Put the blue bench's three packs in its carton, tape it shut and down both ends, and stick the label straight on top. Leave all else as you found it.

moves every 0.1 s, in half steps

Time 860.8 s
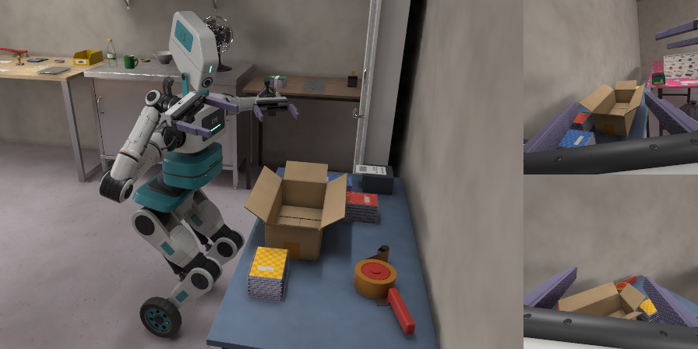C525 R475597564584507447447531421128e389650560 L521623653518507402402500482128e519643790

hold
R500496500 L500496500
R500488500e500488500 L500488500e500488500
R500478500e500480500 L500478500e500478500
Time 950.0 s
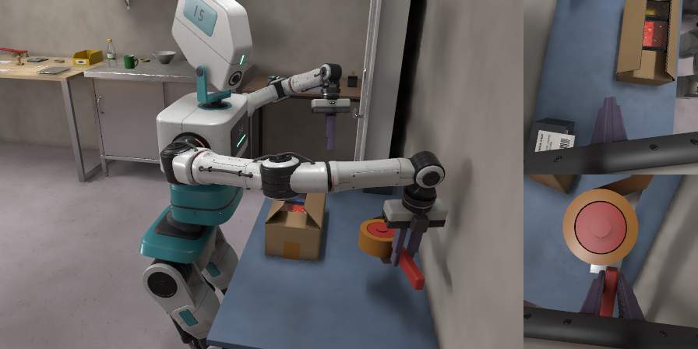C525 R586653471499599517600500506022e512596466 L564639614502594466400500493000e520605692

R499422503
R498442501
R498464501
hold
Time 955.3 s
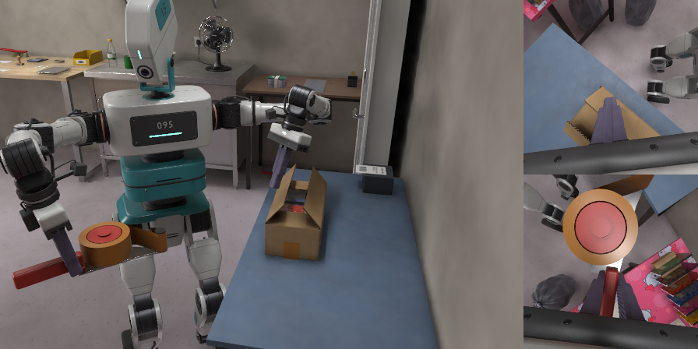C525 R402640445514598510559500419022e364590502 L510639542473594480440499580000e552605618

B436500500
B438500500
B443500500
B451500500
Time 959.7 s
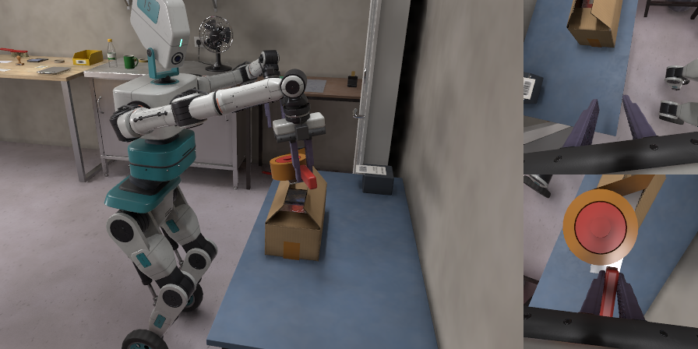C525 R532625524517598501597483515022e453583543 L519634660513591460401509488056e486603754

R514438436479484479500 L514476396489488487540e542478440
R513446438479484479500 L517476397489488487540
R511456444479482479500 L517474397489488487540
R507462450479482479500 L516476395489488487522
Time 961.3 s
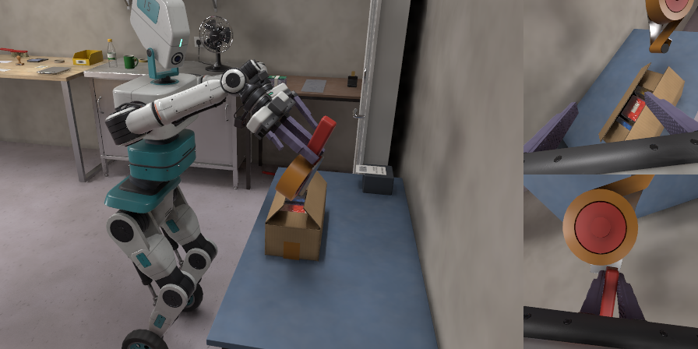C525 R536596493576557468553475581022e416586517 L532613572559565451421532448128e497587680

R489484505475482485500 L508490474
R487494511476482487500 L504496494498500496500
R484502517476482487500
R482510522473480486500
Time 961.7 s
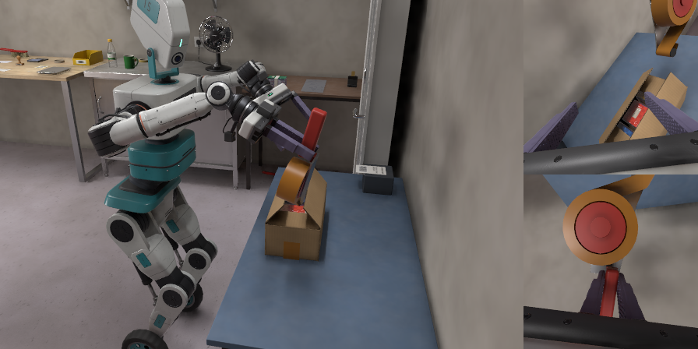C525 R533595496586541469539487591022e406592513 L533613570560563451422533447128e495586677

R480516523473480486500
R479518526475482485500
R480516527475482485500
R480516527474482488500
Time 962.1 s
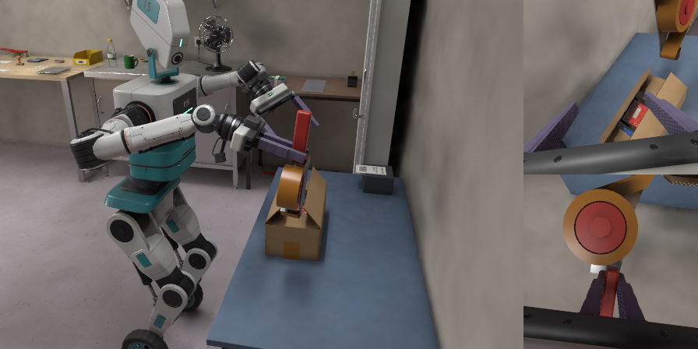C525 R529600501594525475525502597022e394600511 L533613570560563451422533447128e495586677

R484512521480486490500
R488508517486490493500
R494504510492494497500
hold
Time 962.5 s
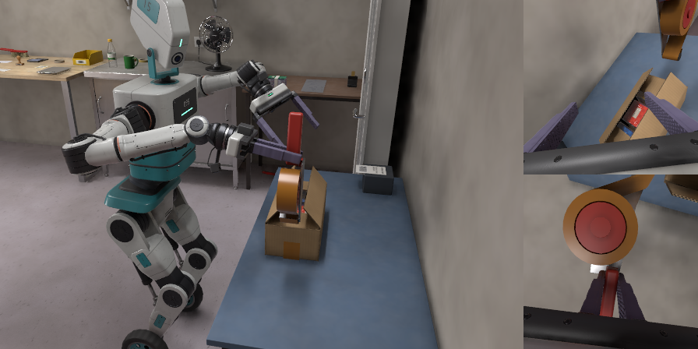C525 R526601504596519480519510598022e388604511 L533613570560563451422533447128e496586677

hold
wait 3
R501496502
hold
hold
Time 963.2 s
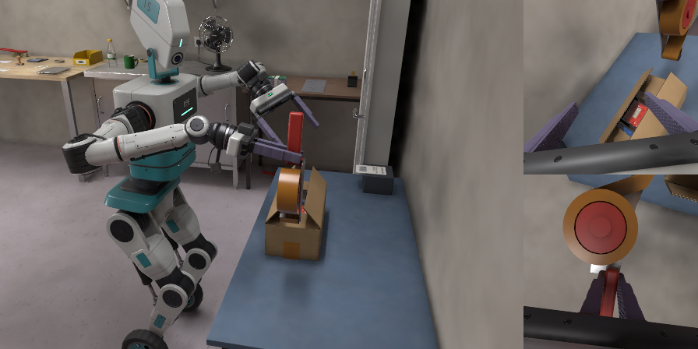C525 R527601504596519479519510598022e389604511 L533613570560563451422533447128e496586677

hold
R500502500 L500504500
R500514500e500512500 L500516500e498510501
R500530500e498532501 L500532500e498528501
R500542500e500544500 L500544500e501542502
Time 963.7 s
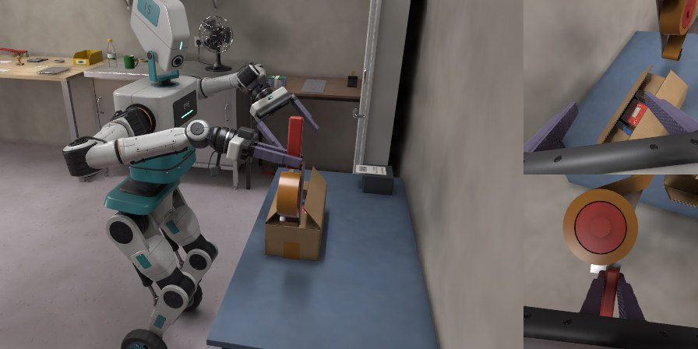C525 R527605504596519480519510598022e388607511 L533617570560563451422533447128e495589677

R500550500497500499500e498542501 L500548500e503544501
R499542503e497538499 L498544501e501540502
R499534503e500538500 L498540501e501540502
R498534501e500538500 L498536501e500538500
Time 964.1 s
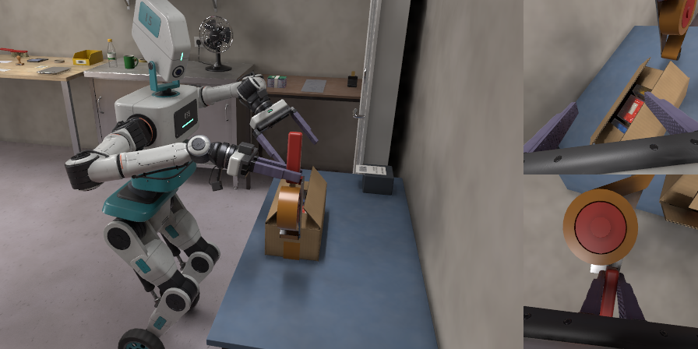C525 R527615504596518479519510598022e388616511 L532627570560563451422533447128e496599677

R500536500e500538500 L501536502e500538500
R500534500e500538500 L500536500e500538500
R498526501e500536500 L500526500e497534499
Re500524500 L500512500e497520499
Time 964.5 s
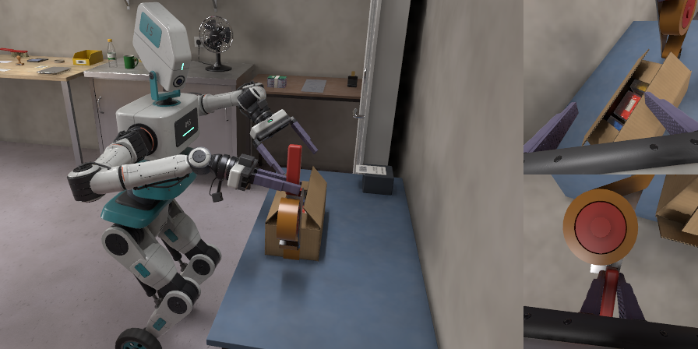C525 R527623504596519479519510598022e388624511 L533634570560563451422533447128e496607677

hold
hold
hold
R500502500
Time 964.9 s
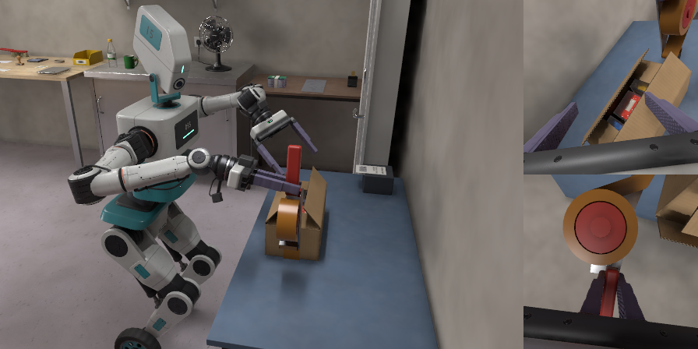C525 R527623504596519479519510598022e388625511 L533634570560563451422533447128e495607677

L498504501
R499508503505500497500 L500520500497500499500
R497518504512500497500 L504538500496498497500
R497522504512502497500 L508548498496498495500
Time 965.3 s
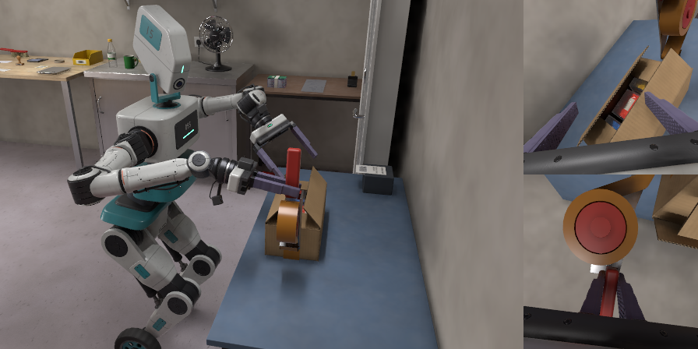C525 R527625504596518480519506598022e388626511 L533639570561562450423533446128e496610677

R497520504510502497500 L511552499494496496500
R500512504506500499500 L515546499490494498500
R499502503 L517540499489492501500
L510536497487486504500
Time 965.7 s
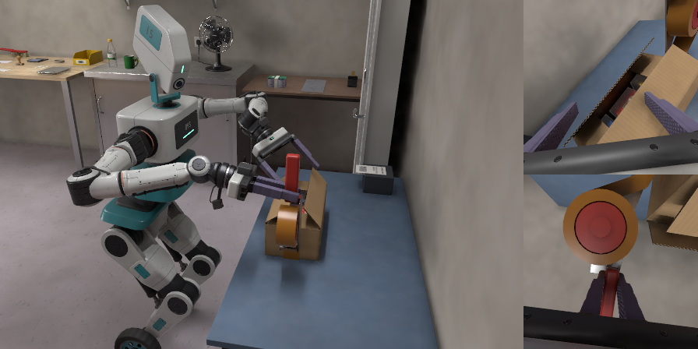C525 R526628505596518481520500598022e387627511 L536648570564557449426530440128e498616679

L501534497481480507500
L495534498477478509500
L493538499476478509500
L491540500477476511500
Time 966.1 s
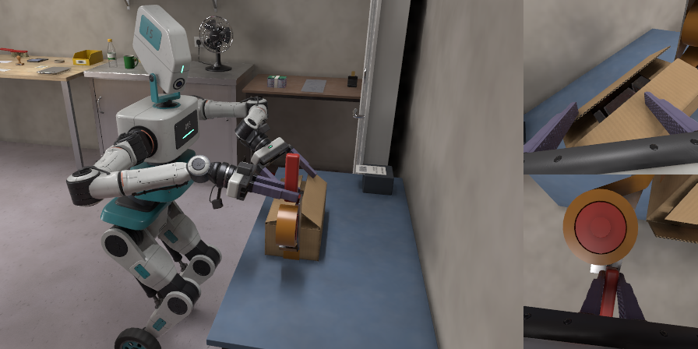C525 R526628505596518481520500598022e387627511 L535654570569552450435514426127e499623678

L491540500480476510500
L492536502486480507500
L493530503490484507500
L497526504496490506500
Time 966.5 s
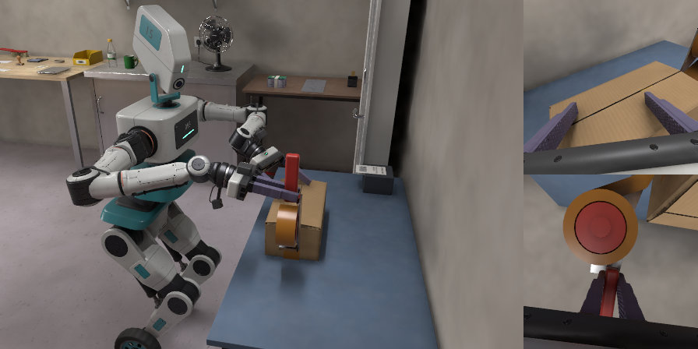C525 R526628505596518481520500598022e387627511 L534658570573548452446500416128e499628676

R502500499
hold
hold
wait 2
R502500499
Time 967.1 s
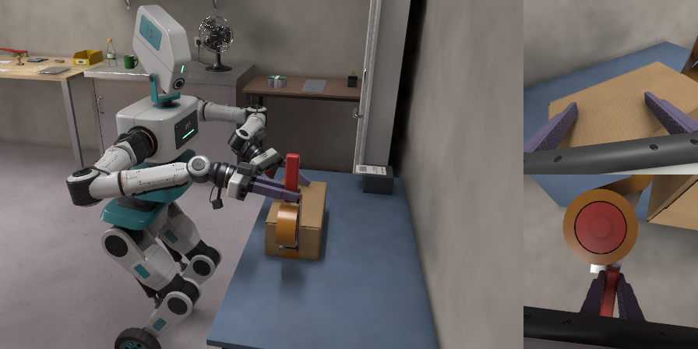C525 R526628505596518481520500598022e387627511 L534659570574548453447499415128e498629675

R504500498
hold
hold
hold
R503498507501500497500
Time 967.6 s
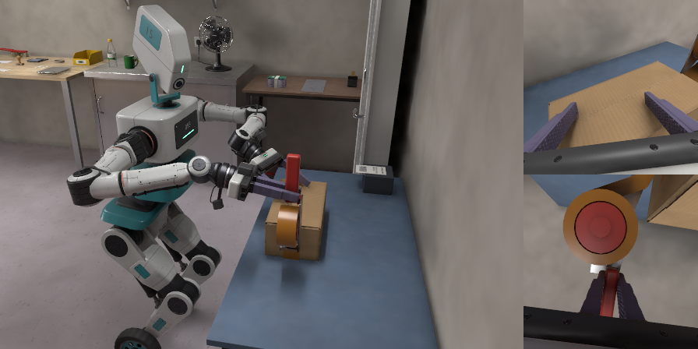C525 R527628505596518481520500598022e387627511 L534659570574548453447499415128e498629675

R506498517501498497500
R508498525499498498500
R506498526
R507498528
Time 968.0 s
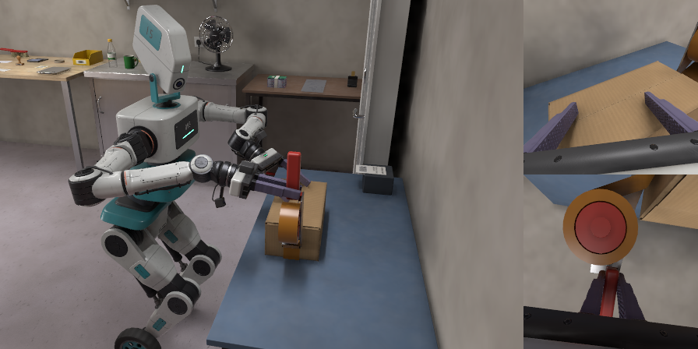C525 R528628509597517481519500598022e389626511 L534659570574548453447499415128e498629675

R506496526
R504484522
R503470516504498500500 L501514502
R504460513
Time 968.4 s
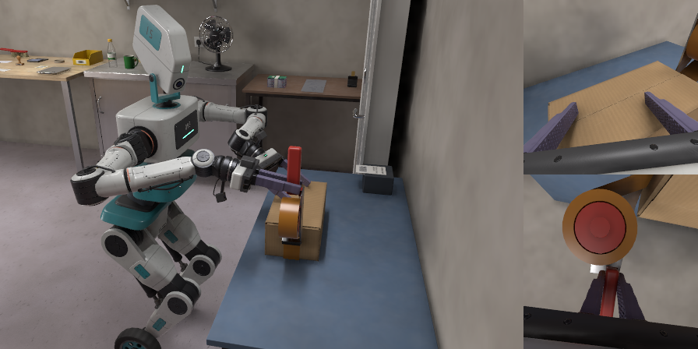C525 R528625512596518480520504598022e390625511 L534659570574548453447499415128e498629675

R503458512505498497500
R503458512
R505460515505498497500
R505466524504498498500
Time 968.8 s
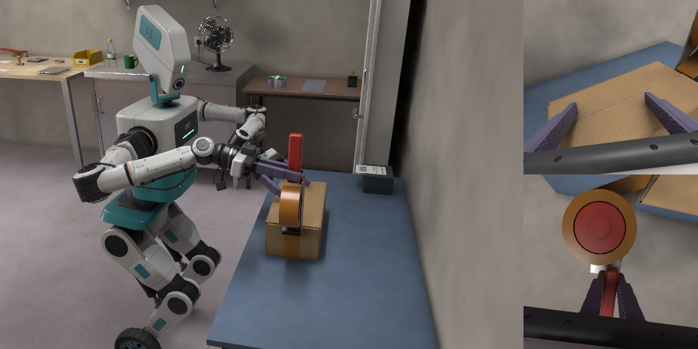C525 R528617513596518479520505598022e392623511 L534659570574548453447499415128e498629675

R507472534503496496500
R510484544502496499500
R511496546500498500500e519486502
R510498553500498500500e521484503
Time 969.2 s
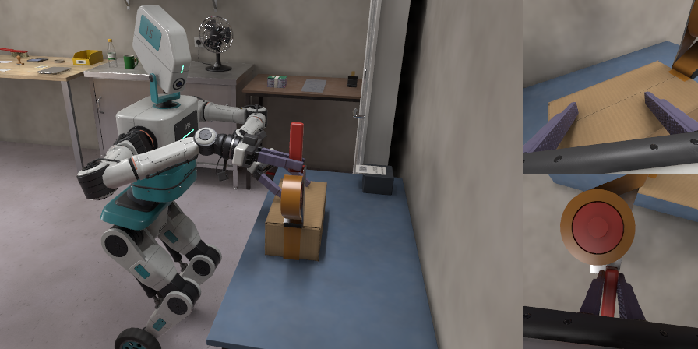C525 R530612520596516479519510598023e396621511 L534659570574548453447499415128e498629675

R512502557499498503500e526484503
R513506549499500503500e526486503
R509504538496500502500
R506504522
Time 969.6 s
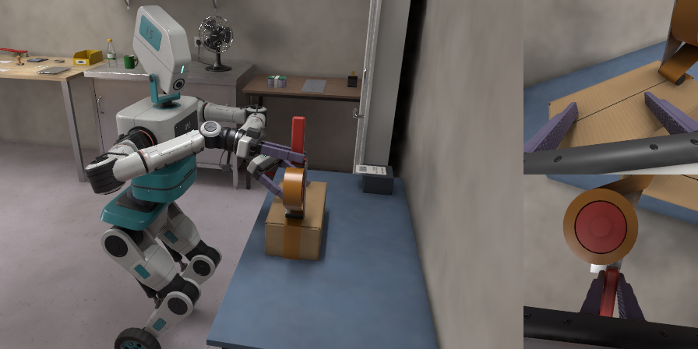C525 R531612531596517479519514597022e401618512 L534659570574548454447500415128e498629675

hold
R502504499
hold
R502504499498500501500 L498510501
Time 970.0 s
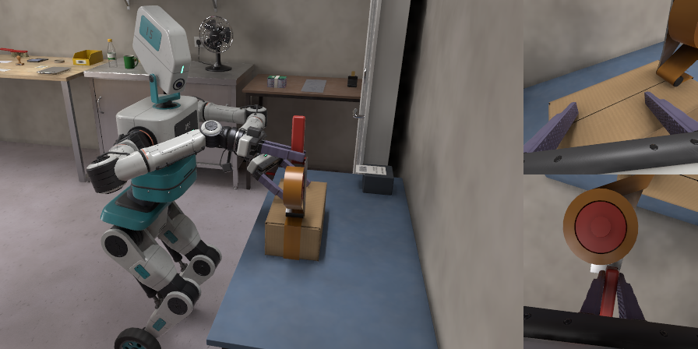C525 R532612532596517479519513597022e402618512 L534659570574548454447500415128e498629675

L479500503
L456490506502504504500
L427488509502510504500
L406492512503512505500e502486504
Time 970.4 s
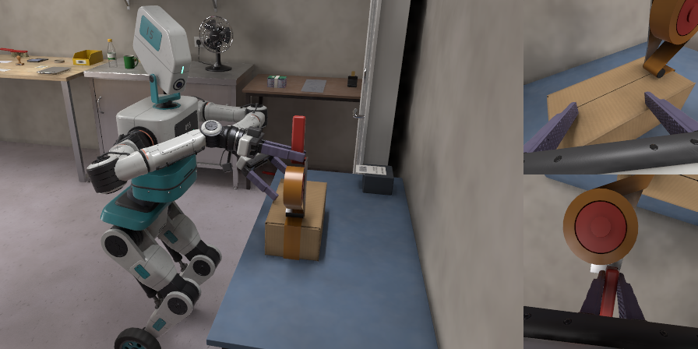C525 R532612532596517479519513597022e402618512 L521658572571551451443500418128e498628676

Re500500500 L399498522504514505500e503486505
R502504504 L404500535504512505500e503488512
R507506523494500501500 L433500563506508508500
R511506550490500503500 L463496589508502512500
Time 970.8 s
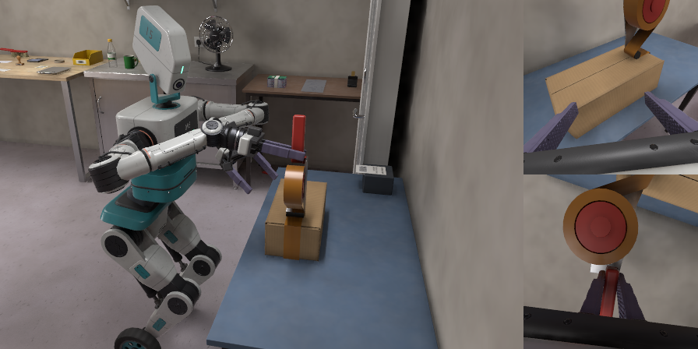C525 R532612535596516479519517597022e403617512 L504657582564555447437499423128e500626680

R514508571487500504500 L488500604508498512500
R517510581484500503500 L500500606510494511500
R518510584484500503500 L505500608510494511500
R518510584485500505500e568468527 L508498609510494511500
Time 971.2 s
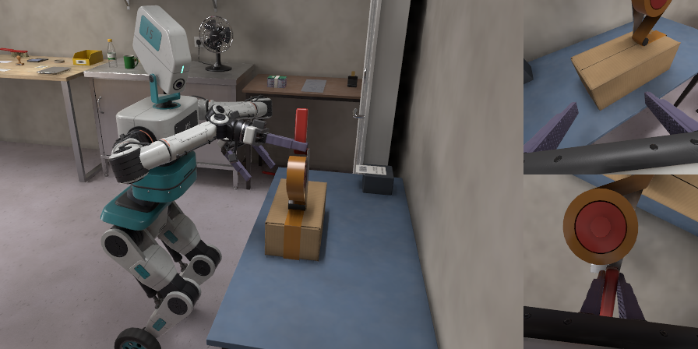C525 R536612552596516476519529594022e415612516 L503657606561563452439499421128e504625697

R516512585487498504500e568464536 L511498610510492511500
R516510585487498504500 L512496608510490511500
R516512585484500503500 L515492606508490512500
R518514584484500503500 L522490607508488512500
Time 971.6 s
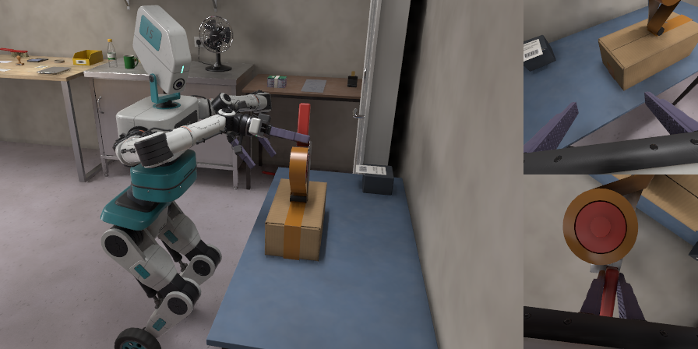C525 R539614570595515474518542589022e430605524 L506655629559570460445498417128e503625717

R516518585482498504500 L527488607507486510500e476494598
R515522582482498504500 L528484604504486509500e467494602
R517526581482500504500 L528482604504486509500e459494599
R517526583483500506500 L528484604505486511500
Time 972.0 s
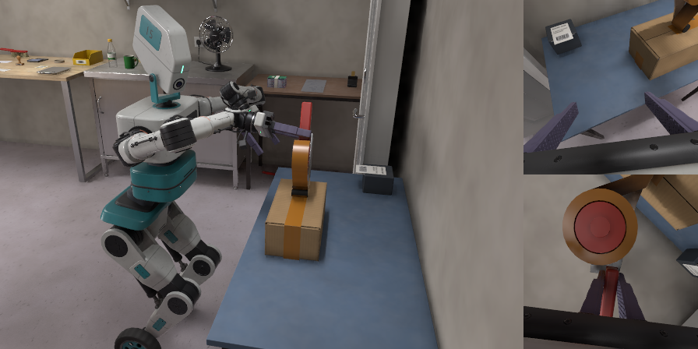C525 R543617588595513471516558580022e445599538 L512652652557575468453498412128e496625739

R518528584483500506500 L527484602505486511500
R516528583485500505500 L527484602505486511500
R516526583485500505500 L529484602506486508500
R516526583485498505500 L529486602506486508500
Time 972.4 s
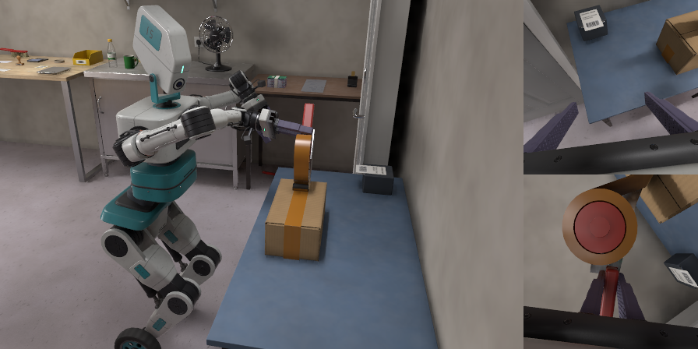C525 R546621606594511469514571569022e457596556 L518648675554580476463498407128e484625757

R516524583485498505500 L527484602504484509500
R515522582485500505500 L527484602504484509500
R515520577487500504500e518490589 L527484602504486509500
R513518569487498502500e510488582 L527484602504486509500
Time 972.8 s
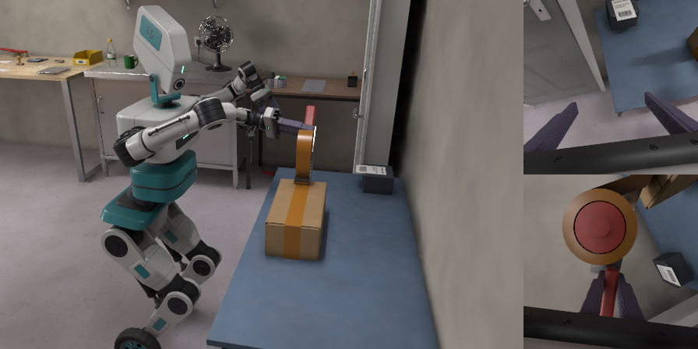C525 R550625623594510467512581558022e463595575 L524645697550585484473498404128e471626768

R511512559492498502500 L525482603504486509500
R508510549495500503500 L524484597504486509500
R506508541496500502500 L520488579505488506500
R507510534 L513492556504492505500
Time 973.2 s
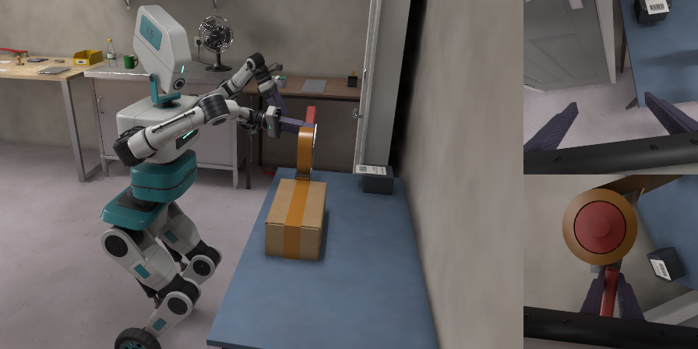C525 R551628633594510467510584554022e465596588 L529641717546588491482499402128e464626773

R505516520500498500500 L507494528
R502518508 L502498508
R498522496
R497524488 L500500500
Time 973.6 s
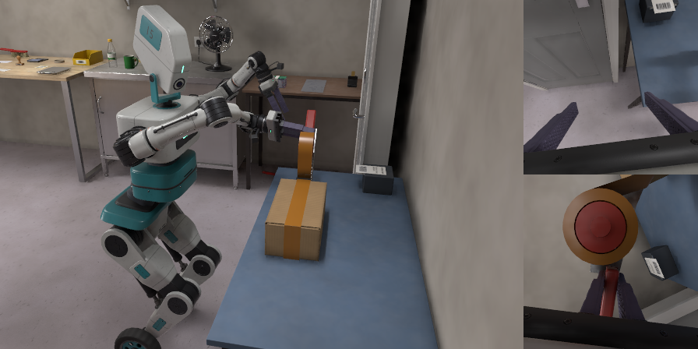C525 R552633635594510468510583555022e466598590 L529641719546588492483500402128e463626773

R497526484
R497528484
R498530487494502501500
R500526487496502500500
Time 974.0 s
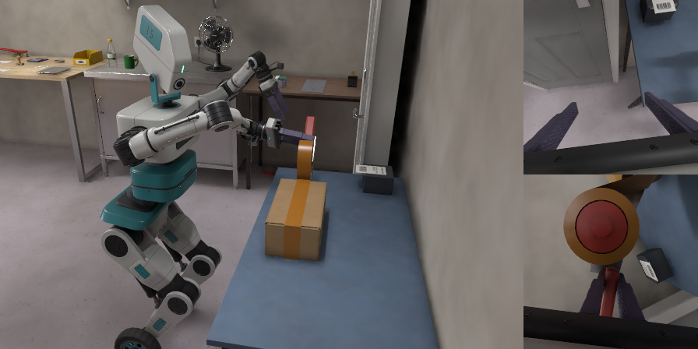C525 R551640633594510468510582557022e467601589 L529641719546588492483500402128e463626773

R498506481502502499500
R497486475510502497500
R495474471516502497500
R494474469516500497500
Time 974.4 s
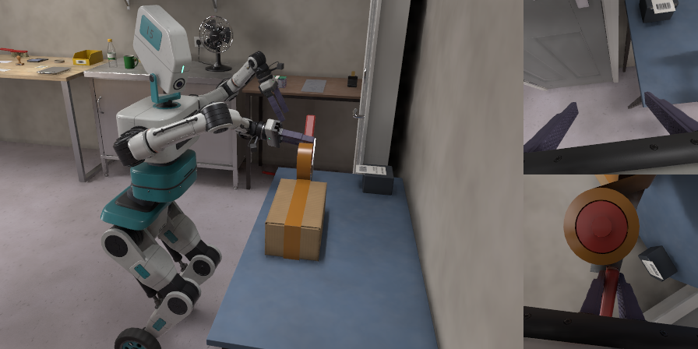C525 R551638629594512469512573567022e467601584 L529641719546588492483500402128e463626773

R494476469516500497500e485472469
R494476469515502495500e484472472
R493478472513502496500
R495484476510502497500
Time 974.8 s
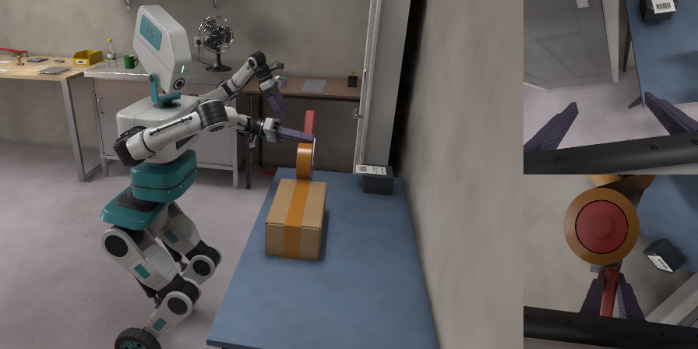C525 R549633623595513471515562577022e465597577 L529641719546588492483500402128e463626773

R497490484504500500500
hold
R498498496494502501500
hold
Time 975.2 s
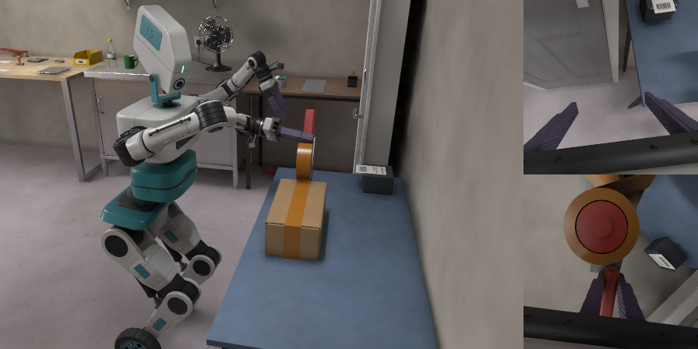C525 R549633622595513472515559579022e464597574 L529641719546588492483500402128e463626773

hold
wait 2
R504496518490500503500
R507492539488500503500
R508474554487500502500
